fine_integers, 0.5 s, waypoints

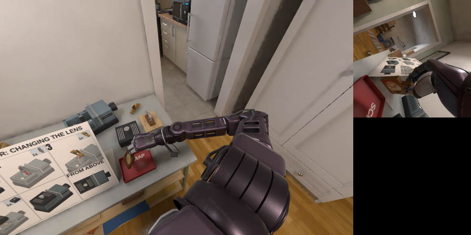R 401 -128 138, 56 44 -70, 17 77 62, 8, tips 13 27 104, 20 47 105, 6 47 105, -9 36 47, -18 35 43. Base. Head -48 47. Camera 103 -62 611, 45 -50 -74, -74 -67 0
40095,-12758,13843,4770,24580,7939,754,1259,2692,10450,1961,4707,10520,575,4705,10511,-851,3590,4694,-1821,3520,4258,0,0,0,-8346,8281

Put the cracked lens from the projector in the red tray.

40534,-13382,8680,5112,23827,9812,0,1391,3842,10126,1827,4058,10250,505,4064,10174,-881,3531,4673,-1788,3520,4248,-2,8,-1,-8346,8280
